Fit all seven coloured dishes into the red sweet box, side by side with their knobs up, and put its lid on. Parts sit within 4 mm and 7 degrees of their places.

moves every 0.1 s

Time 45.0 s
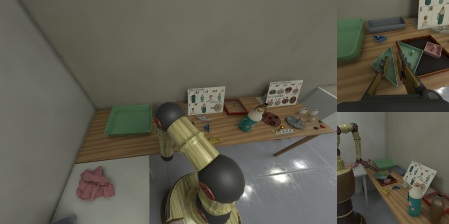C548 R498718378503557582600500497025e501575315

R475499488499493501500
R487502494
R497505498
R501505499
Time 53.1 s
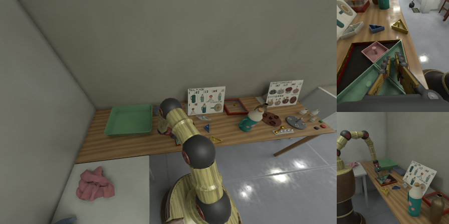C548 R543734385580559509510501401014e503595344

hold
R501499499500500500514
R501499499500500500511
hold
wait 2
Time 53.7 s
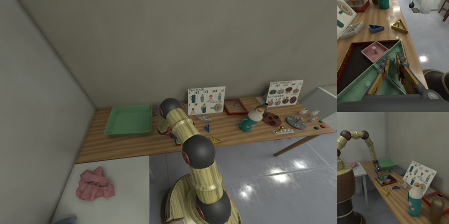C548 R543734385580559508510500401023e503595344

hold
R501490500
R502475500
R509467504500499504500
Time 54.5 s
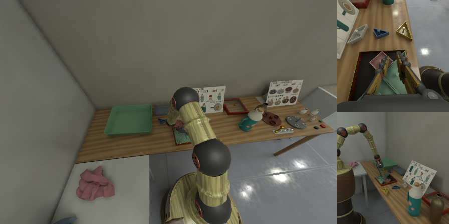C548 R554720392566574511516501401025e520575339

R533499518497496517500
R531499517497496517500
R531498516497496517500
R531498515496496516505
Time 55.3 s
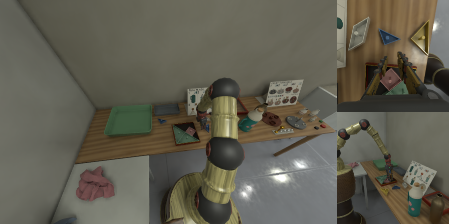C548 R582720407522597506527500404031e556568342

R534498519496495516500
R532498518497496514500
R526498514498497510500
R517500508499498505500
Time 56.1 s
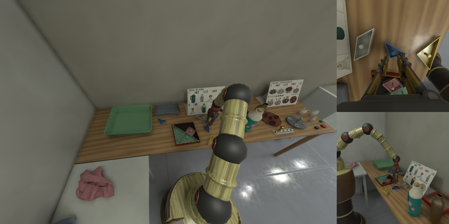C548 R598722416499600501534502406028e573577346

hold
hold
hold
R498498498
hold
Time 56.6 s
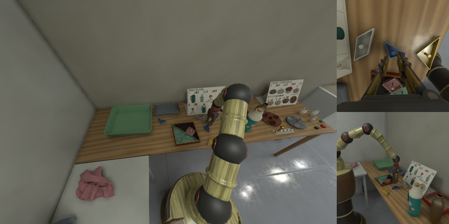C548 R597722416499600502533502406028e573577346

hold
hold
R501509499
R502519499499500500500
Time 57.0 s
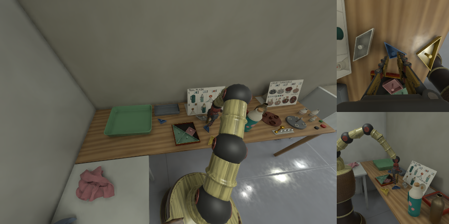C548 R598725416499600501533501406028e574578347

R501523499
R500519500
R499514498
R499509498
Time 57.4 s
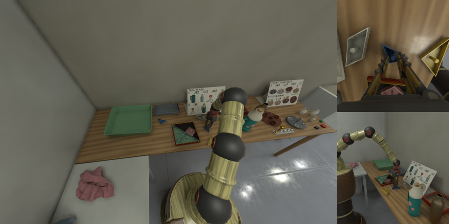C548 R598734416499600500534501406028e575585349

hold
hold
hold
R499499499500500499472
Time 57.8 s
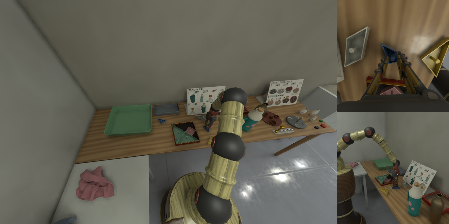C548 R598735416499600501533501406028e575586350

hold
hold
hold
hold
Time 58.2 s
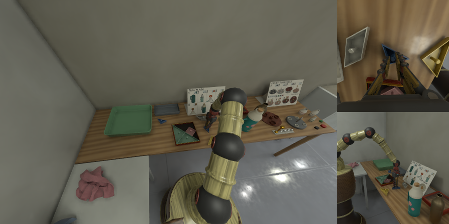C548 R598735416500600500534500406014e575586350

hold
hold
hold
R500496499
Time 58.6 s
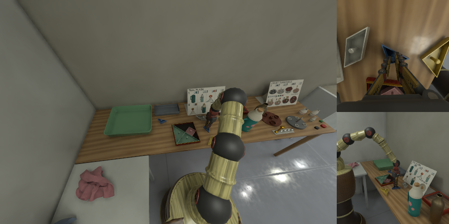C548 R598735416500600500533500406013e574586350

R500487499
R499477499
R499471499
R499473498
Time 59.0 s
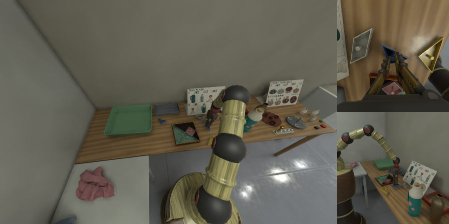C548 R598726416500600501533501406013e574580347

R500483498
R500494499
hold
hold
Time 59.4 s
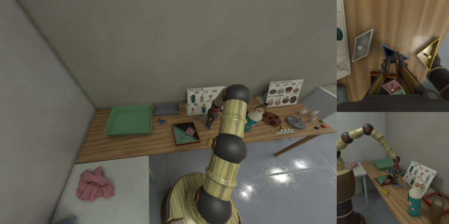C548 R598724416500600500533500406013e573578346

R489488491501498500500
R478479483501495500500
R469477476500491500500
R463482471499489500500
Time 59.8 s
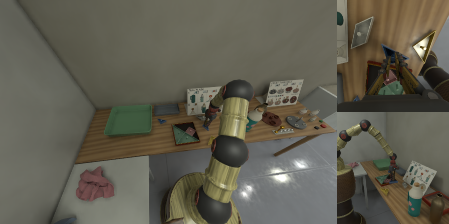C548 R588716408500600501542501409013e568569342

R460489470499488500500
R459496469499487501500
R461501470499488501500
R464504472500489501500
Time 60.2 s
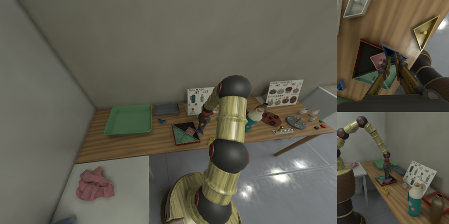C548 R571716396500600501558501419013e559561336

R472508479500492500500
R482512486500496500500
R492512493
R498509497500499501500
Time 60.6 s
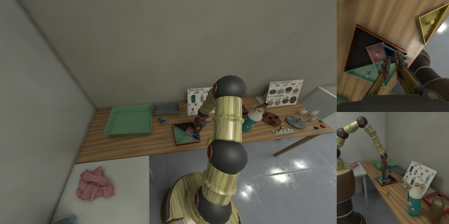C548 R565721391500600501563501422013e555562336

R500504499
R500499499500500500500
hold
hold
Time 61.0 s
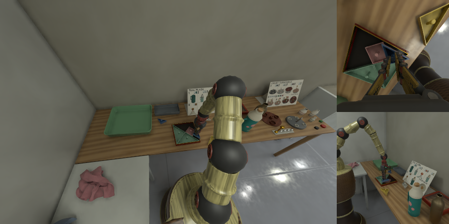C548 R565722391500600501563501423013e556563337

hold
hold
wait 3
R500502499
R501505499
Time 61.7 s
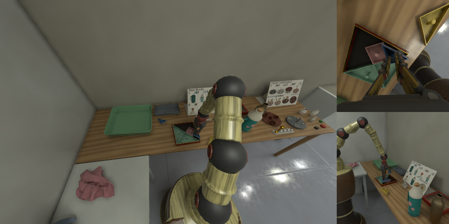C548 R565723391500600501563501423013e556563337

R501508499
R500509499
R499511498
R499511498
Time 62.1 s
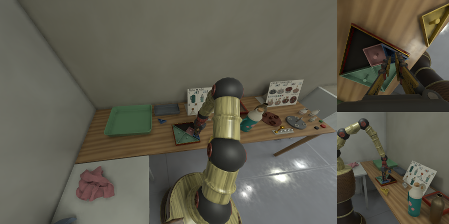C548 R565727391500600500563501423013e556566340

R500510498
R500509499
R500507499
R499504499
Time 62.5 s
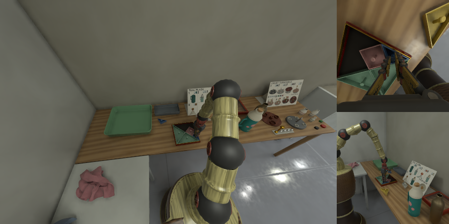C548 R565732391500600500563501423013e557570342

R499501499
hold
hold
R500498499500500500514
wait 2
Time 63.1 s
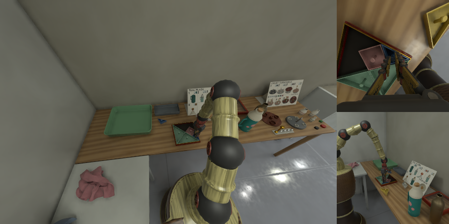C548 R565733391500600500563501423013e557570343

hold
hold
hold
hold
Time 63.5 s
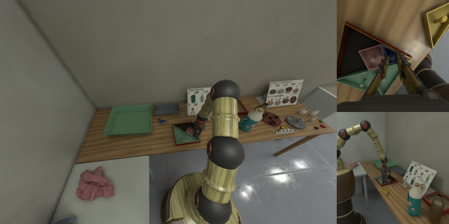C548 R565733391500600501563501423027e557570343

hold
R500496498
R502482498
R508469497500501500500
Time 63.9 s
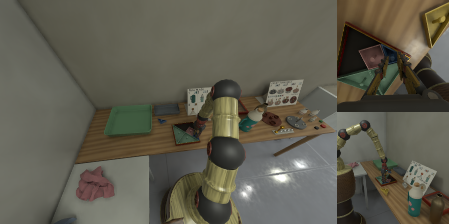C548 R566730390500600500563500423028e557568341

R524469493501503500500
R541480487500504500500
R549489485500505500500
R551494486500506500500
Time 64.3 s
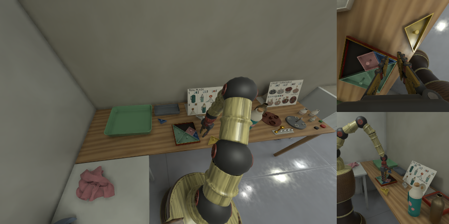C548 R581721387500600502559501419028e565562334

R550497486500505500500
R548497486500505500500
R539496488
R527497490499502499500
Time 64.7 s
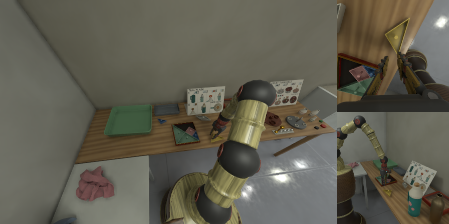C548 R601720381498600502553502415028e577562329

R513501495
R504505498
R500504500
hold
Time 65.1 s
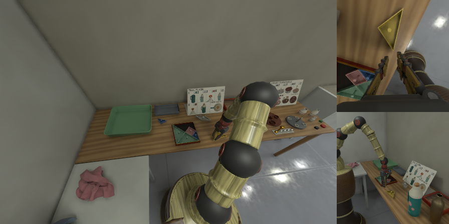C548 R605722380499600501552501415028e579564330

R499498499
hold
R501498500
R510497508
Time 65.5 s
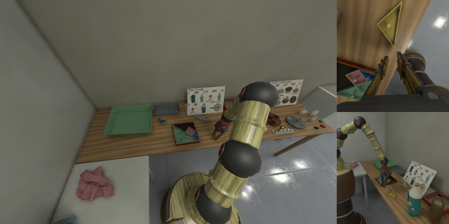C548 R605722380499600501552501415028e579564330

R521496516
R529496522501500500500
R532495524
R527495520
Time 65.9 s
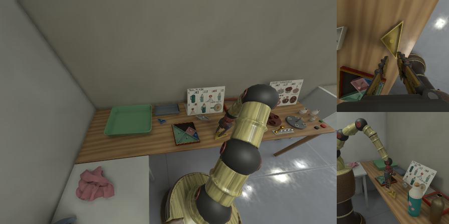C548 R617721389499600501553501415028e585569332

R519496514
R508501506
R501504501
R499503499
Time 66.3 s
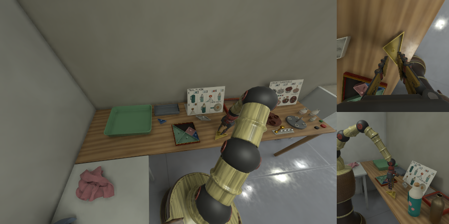C548 R622722393499600501552501415028e587572334

hold
hold
R505509502500500499500
R509520505
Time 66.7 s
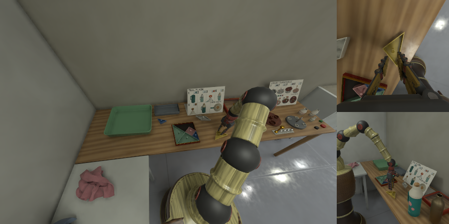C548 R623724394500600502552501415028e588574335

R508524505
R504521503
R500516499
R499510498
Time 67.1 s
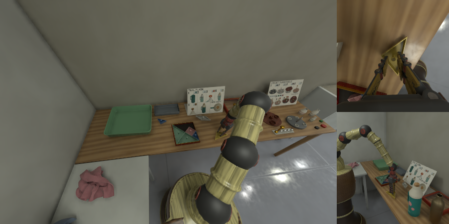C548 R625734395500600501552501415028e591582338

R499504498
Re502504507
hold
R499498499500501500473
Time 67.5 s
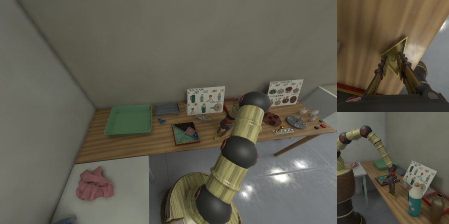C548 R625735395500600501552501415028e591583340

hold
R499498499500500500500
hold
hold
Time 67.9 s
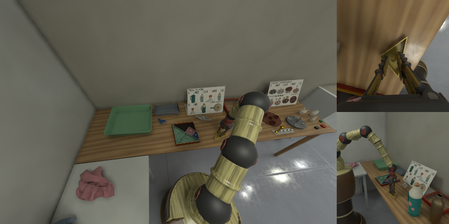C548 R625736395500600501552501415024e591583340

hold
hold
hold
R500496499
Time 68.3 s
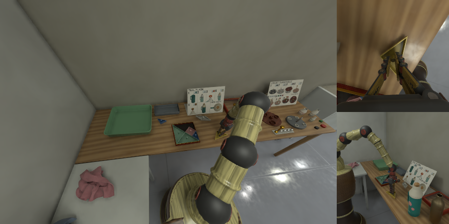C548 R625736395500600501552501415013e591583340

R500487499
R499477499
R499472499
R499473498
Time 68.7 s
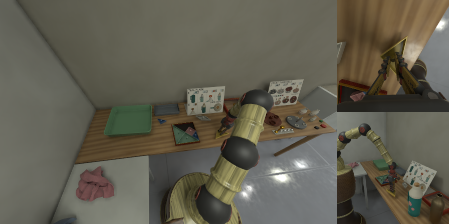C548 R625728395500600501552501415013e590577337

R499483499
R500493500
hold
hold
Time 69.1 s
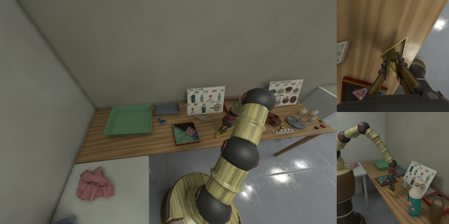C548 R625724395500600501552501415013e589575336

R486487504500504500500
R472478509500509500500
R461476514500514499500
R455483516500517500500
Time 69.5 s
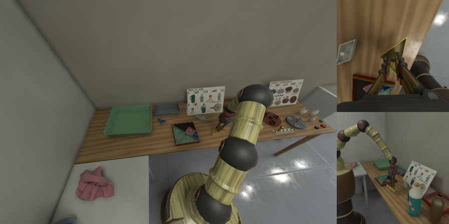C548 R615718399501600501541501409013e581570336

R456490518500519501500
R457496517500519501500
R459498517500519501500
R459498516500519501500
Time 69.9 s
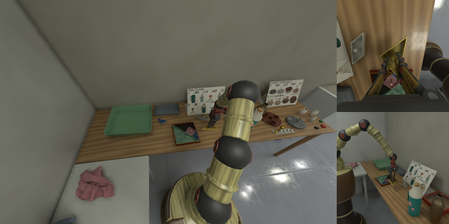C548 R596716407501600501513501401013e571569340

R459498515500519501500
R458498515500519500500
R457498516500519500500
R456498517500519500500
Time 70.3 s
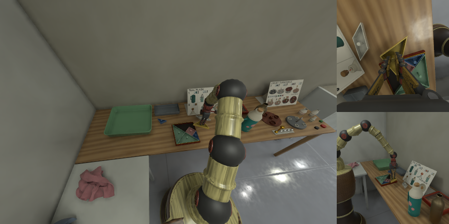C548 R578716415501600500484500401013e561570344

R455500518501518501500
R455503517501517501500
R465509512500513501500
R477513508500508500500
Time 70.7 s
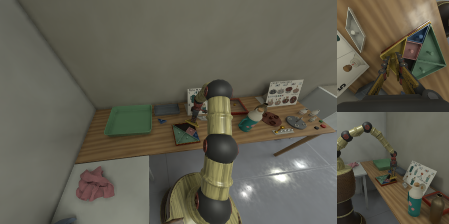C548 R561718422500600500460500408013e552574348

R490512503
R498508500
R500503499501500501500
R500499498
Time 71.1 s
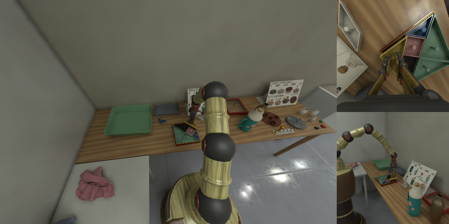C548 R558723423500600500457500410013e551577350

hold
hold
hold
hold
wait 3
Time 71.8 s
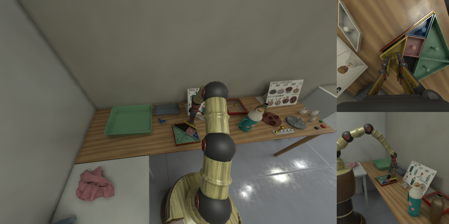C548 R558723423500600501457500410013e551577350

R500501499
R501505498
R501507498
R500508499
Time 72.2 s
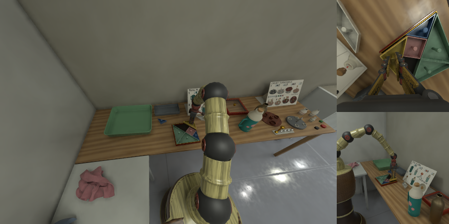C548 R558726423500600501457500410013e551579351

R499509499
R499510498
R500510499
R500509499
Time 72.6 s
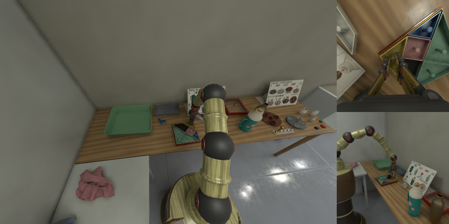C548 R558731423500600500457500410013e552582353

R500507499
R500504499
hold
hold
R499498499
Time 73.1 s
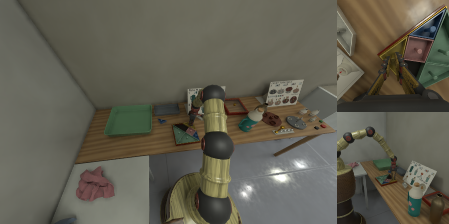C548 R559734423500600501457500410013e552584354

hold
R499498499500500500514
hold
hold
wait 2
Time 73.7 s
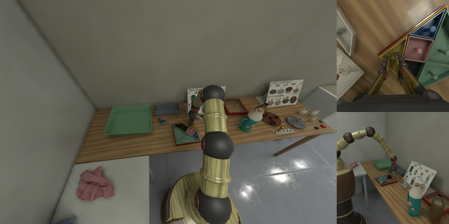C548 R558734423500600501457500410017e552584354

hold
hold
hold
R500496499
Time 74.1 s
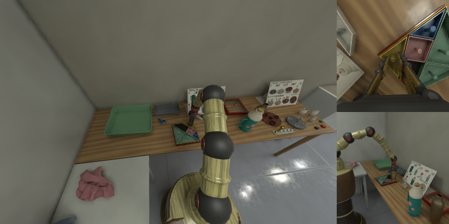C548 R558733423500600500457500410027e552584354

R501485499
R504473502500501500500
R515471510500504500500
R527477517500506500500
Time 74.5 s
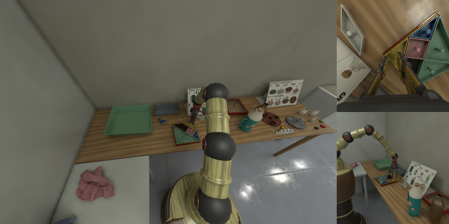C548 R563724427500600501454501411027e554580352

R535486523500508500500
R538493525500509500500
R538496524500509500500
R538496524500508499500
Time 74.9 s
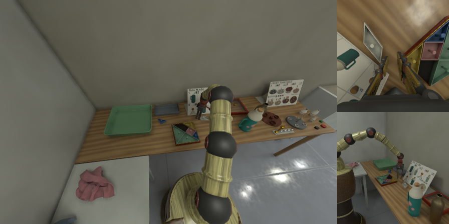C548 R580721437499600500442500418027e561586354

R536496523500508499500
R533496522501507499500
R527496518501505500500
R519498512501503500500
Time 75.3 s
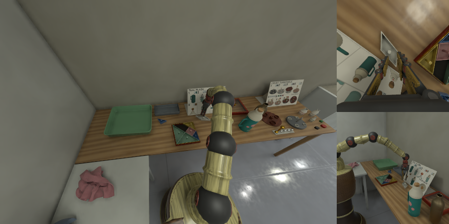C548 R593720446499600500435499424027e569597358

R510501505
R502504500
R499503499
hold
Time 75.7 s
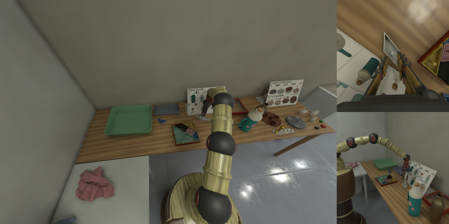C548 R595722447500600500435500424027e570600359

R499498499
R499498498
R499500498
R501509497
R502519497
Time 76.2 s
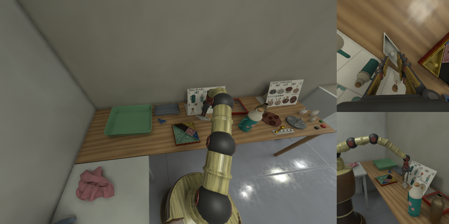C548 R595726447500600500435500424027e570601359

R502522497
R500519499
R499513498501500499500
R499509498
